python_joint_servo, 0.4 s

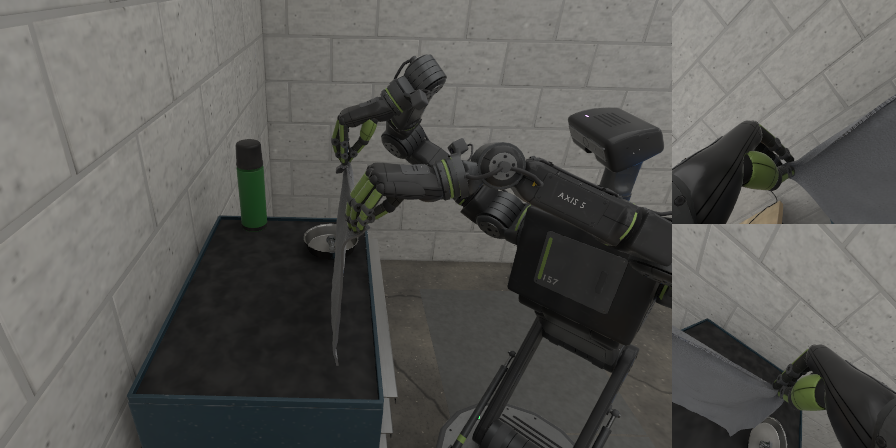R joints 151 58 -98 94 72 -116 60, 407 -418 335, 17 -16 -97, 69 -69 23, 0, tips 11 45 124, 23 51 126, 6 53 127, -13 47 122, -28 49 109. L joints 125 -9 -89 44 97 -41 21, 584 -223 335, 41 -40 -82, -59 57 -57, 0, tips 15 -39 125, 22 -54 127, 1 -50 127, -13 -47 122, -28 -49 109. Torso joints 349. Camera 1040 188 673, -61 -62 -49, -72 70 2
right.servo_j([2.632, 1.009, -1.711, 1.640, 1.260, -2.021, 1.046])
right.gripper.move(0.000)
right.move_thumb(0.011, 0.045, 0.124)
right.move_index(0.023, 0.051, 0.126)
right.move_middle(0.006, 0.053, 0.127)
right.move_ring(-0.013, 0.047, 0.122)
right.move_little(-0.028, 0.049, 0.109)
left.servo_j([2.177, -0.152, -1.548, 0.772, 1.698, -0.723, 0.364])
left.gripper.move(0.000)
left.move_thumb(0.015, -0.039, 0.125)
left.move_index(0.022, -0.054, 0.127)
left.move_middle(0.001, -0.050, 0.127)
left.move_ring(-0.013, -0.047, 0.122)
left.move_little(-0.028, -0.049, 0.109)
torso.move(0.349)

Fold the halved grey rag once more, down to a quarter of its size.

right.servo_j([2.735, 1.031, -1.830, 1.763, 1.350, -2.010, 1.153])
right.move_thumb(0.020, 0.079, 0.105)
right.move_index(0.018, 0.029, 0.116)
right.move_middle(0.005, 0.040, 0.120)
left.servo_j([2.192, -0.102, -1.551, 0.859, 1.731, -0.826, 0.380])
left.move_thumb(0.020, -0.076, 0.106)
left.move_index(0.019, -0.032, 0.116)
left.move_middle(0.005, -0.036, 0.120)
